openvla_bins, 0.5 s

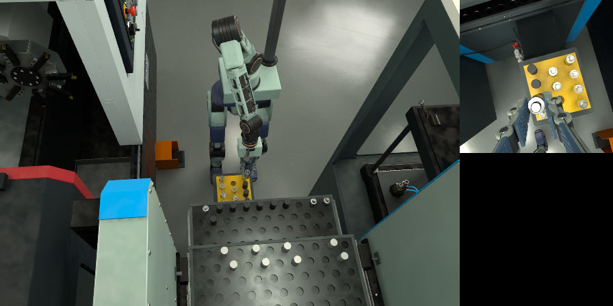R 77 79 1668, -2 68 73, -100 6 -7, 24. Base. Camera 1723, 4 -47 -88

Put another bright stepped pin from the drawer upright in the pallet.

92 137 178 128 128 128 26 128 128 128
